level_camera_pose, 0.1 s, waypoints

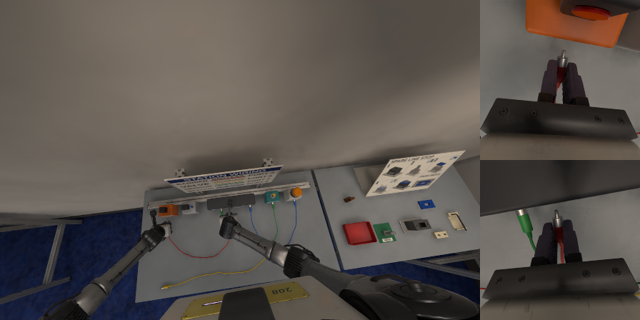R -60 961 31, -4 95 32, 99 0 13, 13. L -407 961 -15, -5 94 34, 99 0 13, 13. Base. Camera 1032, 0 93 36, 100 0 0
R485740258496595532599500513013 L398740246495594534599500513013 B500500500

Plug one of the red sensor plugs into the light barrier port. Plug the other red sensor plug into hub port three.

R485740258496595532599500513000 L398740247495594533599500513000 B500500501
